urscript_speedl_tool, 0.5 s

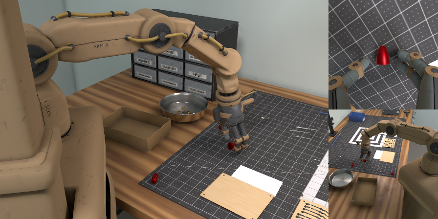R 172 508 775, 16 98 8, 42 1 -91, 38, tips 0 -26 122, 10 26 123, -10 26 123. Camera 536, -1 47 88, 100 1 0

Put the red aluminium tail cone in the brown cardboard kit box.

speedl(in_tool([0.001, 0.001, 0.015, 0.00, 0.00, 0.00]), a=5)
rq_move(163)
set_thumb([0.000, 0.000, 0.000])
set_index([0.000, 0.000, 0.000])
set_middle([0.000, 0.000, 0.000])
